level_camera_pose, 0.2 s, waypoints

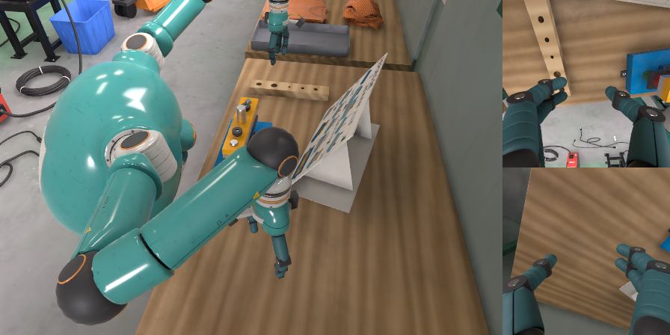R 27 570 358, 0 100 -1, -33 1 94, 86, tips 0 -52 145, 12 51 147, -12 51 147. L 79 571 1085, 1 100 0, -38 0 -93, 55, tips 0 37 145, 12 -36 146, -12 -36 146. Base. Camera 784, -1 71 70, 100 1 0
R507643340500600499467501594086t500500500i500500500m500500500 L520643521501600500462500407055t500500500i500500500m500500500 B500500500

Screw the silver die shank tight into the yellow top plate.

done
